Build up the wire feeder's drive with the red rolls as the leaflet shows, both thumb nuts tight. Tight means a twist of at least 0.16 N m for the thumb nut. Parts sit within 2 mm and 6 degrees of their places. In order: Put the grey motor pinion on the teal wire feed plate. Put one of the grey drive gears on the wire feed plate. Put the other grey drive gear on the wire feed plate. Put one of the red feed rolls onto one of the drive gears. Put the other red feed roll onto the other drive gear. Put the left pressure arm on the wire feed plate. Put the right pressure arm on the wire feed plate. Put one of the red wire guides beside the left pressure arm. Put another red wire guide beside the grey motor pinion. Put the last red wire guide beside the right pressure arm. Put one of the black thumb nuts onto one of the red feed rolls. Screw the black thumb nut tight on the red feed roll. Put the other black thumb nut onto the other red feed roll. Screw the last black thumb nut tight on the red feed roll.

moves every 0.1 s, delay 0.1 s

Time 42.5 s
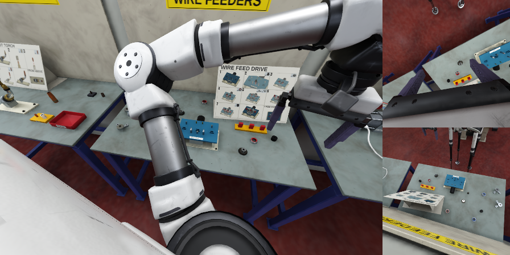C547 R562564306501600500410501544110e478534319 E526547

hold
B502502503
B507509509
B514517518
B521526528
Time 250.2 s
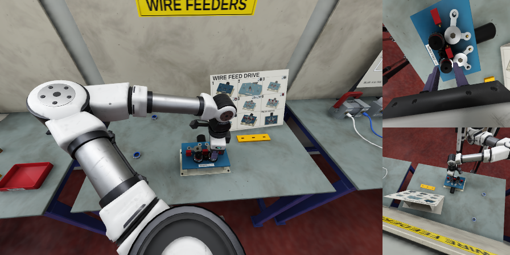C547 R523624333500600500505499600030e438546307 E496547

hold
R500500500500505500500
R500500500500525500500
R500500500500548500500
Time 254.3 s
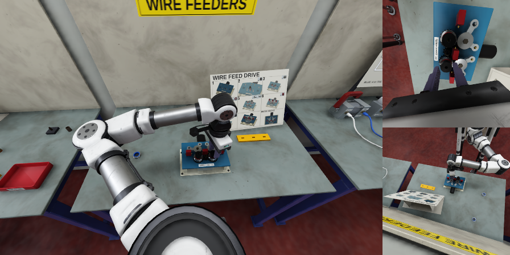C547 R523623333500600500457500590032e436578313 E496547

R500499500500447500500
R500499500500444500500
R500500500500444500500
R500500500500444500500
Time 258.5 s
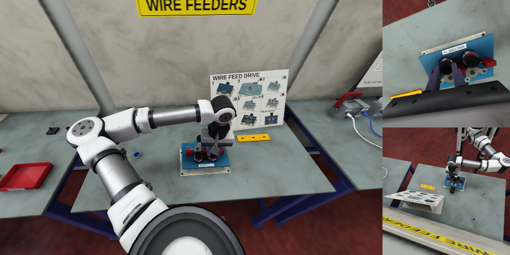C547 R522625333501600500400501499032e435574312 E496547

hold
R500500499500488500500
R500500499500467500500e501498500
R500500499500451500500
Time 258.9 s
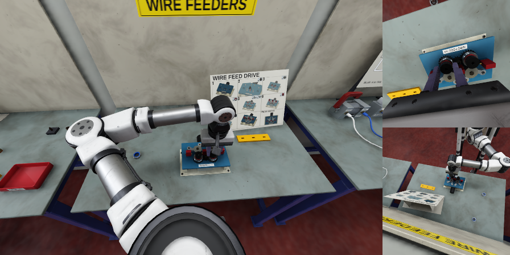C547 R522625333501600500402501479032e435574311 E496547

R500500499499445500500
R500500499499444500500
R500500500500444500500
R500500500500445500500e500494499
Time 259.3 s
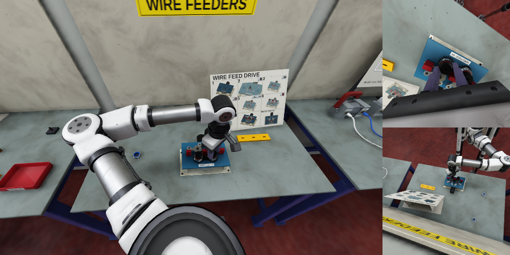C547 R522625333501600500446501416032e435570311 E496547

R500500500500445500500
R500500500500444500500
R500500500500444500500
R500500500500456500500
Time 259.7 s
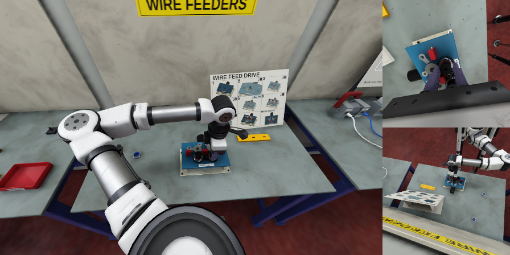C547 R522625333501600500522500402032e435567311 E496547

R500500500500477500500
hold
hold
hold
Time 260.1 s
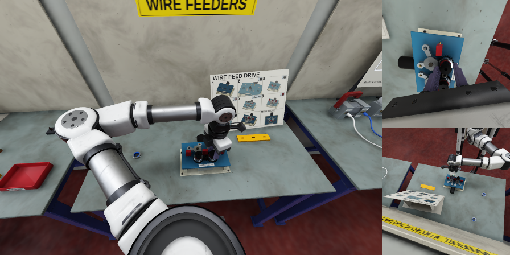C547 R522625333501600501541500409032e435565310 E496547

R500500500500501500485
hold
hold
hold
hold
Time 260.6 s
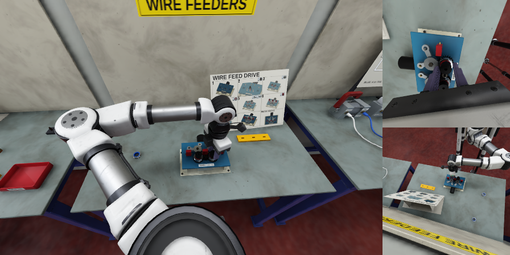C547 R522625333500600501540500408027e435565310 E496547

hold
R500500499499511500500
R501500499499532500500
R501500499500549500500
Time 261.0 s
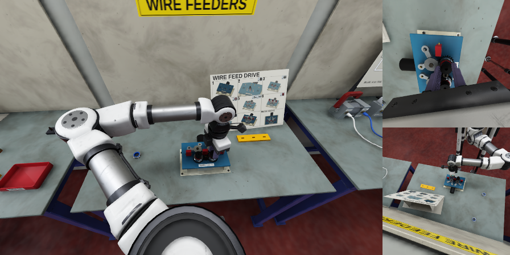C547 R522625333500600500522500403026e435566311 E496547

R501500499500556500500e499514502
R501500499500556500500
R501500499500556500500
R501500499500556500500
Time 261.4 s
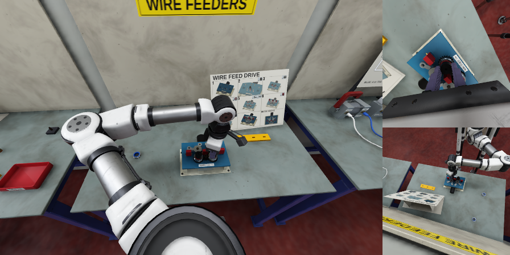C547 R522625333500600501447501415026e435571311 E496547

R501500499499557499500
R501500499499557499500
R501500499500556500500
R501500499500544500500
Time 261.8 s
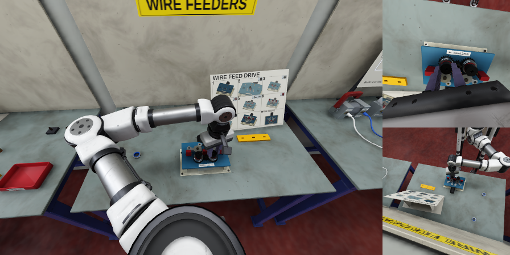C547 R522625333500600500403500478026e435573312 E496547

R501500499500524500500
hold
hold
hold
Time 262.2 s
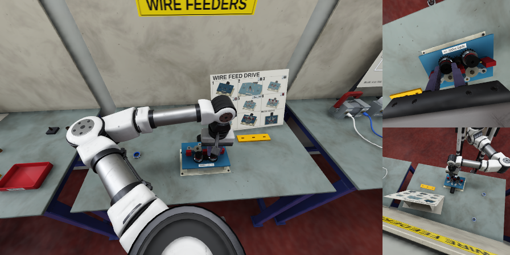C547 R522625333500600501400500498026e435574312 E496547

R500500500500500500500
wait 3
R500500500500500500510
R500500500500500500506
hold
hold
R500500500500492500500
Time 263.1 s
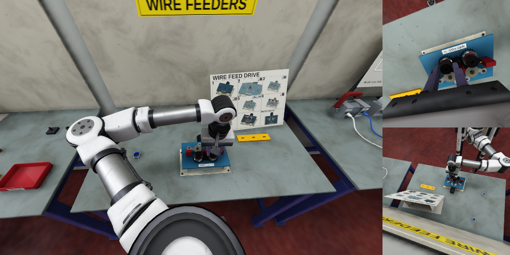C547 R522625333500600501400500498032e435574312 E496547

R500500499499472499500
R500500499499454499500
R500500500500446500500
R500500500500445501500
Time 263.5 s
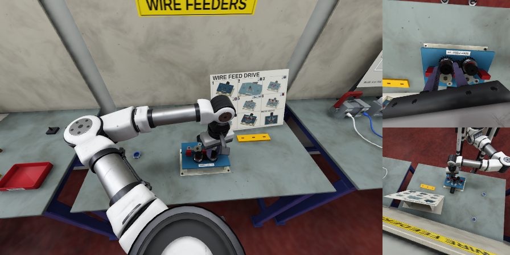C547 R522625333501600500415501447032e435572311 E496547

R501500500500445500500
R500499500500445500500e499495499
R500499500500445500500
R500500500500444500500
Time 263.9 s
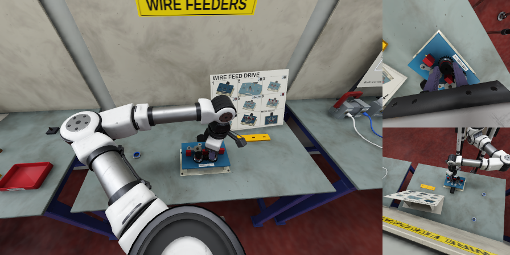C547 R523625333500600500477500403032e435569311 E496547

R500500500500444500500
R500500500500453500500
R500500500500473500500
hold
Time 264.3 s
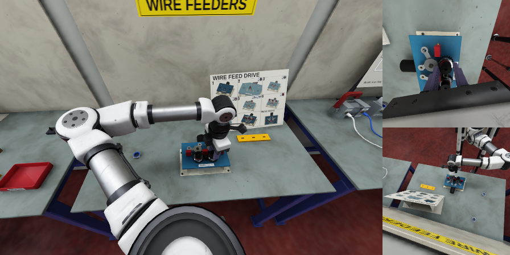C547 R523625333500600500539500408032e435565311 E496547

hold
R500500500500500500485
hold
hold
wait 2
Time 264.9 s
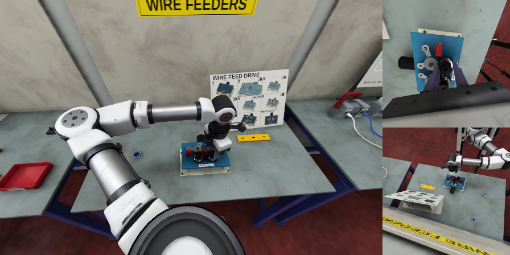C547 R523625333500600500540500408027e435565311 E496547

hold
R500500499500502500500
R500500499500518500500
R500500499500539500500
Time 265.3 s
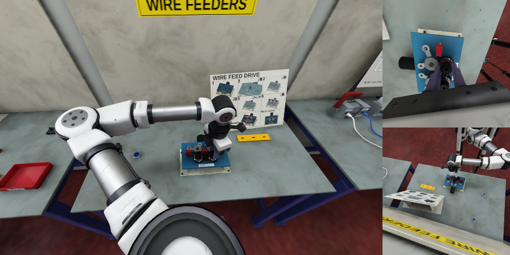C547 R522625333500600500532500405026e435565311 E496547

R500500499500552500500
R500500499500556500500
R500500499500556500500e501513502
R500500499500556500500
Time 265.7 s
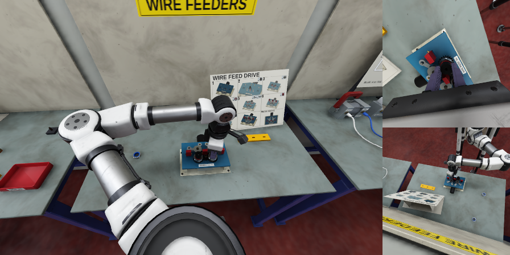C547 R522625333500600500459500409026e435569311 E496547

R500500500500556499500
R500500500500557499500
R500500500500556500500
R500500500500554500500
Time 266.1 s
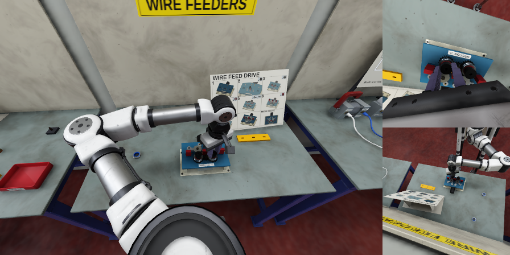C547 R522625333500600500406500466026e435573312 E496547

R500500500500538500500
R500500500500517500500
hold
hold
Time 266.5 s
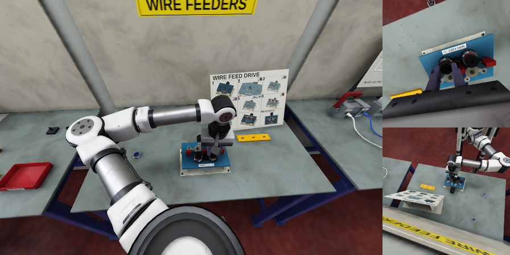C547 R522625333500600500400500499026e435574312 E496547

R501500500500500500510
R501500500500500500506
hold
hold
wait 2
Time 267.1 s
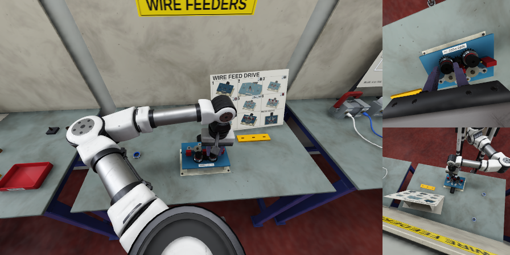C547 R523625333500600500400500499032e436574312 E496547

R499500500500499500500
R499500500500482500500
R500500499500461500500
R500500499500448500500e499496499
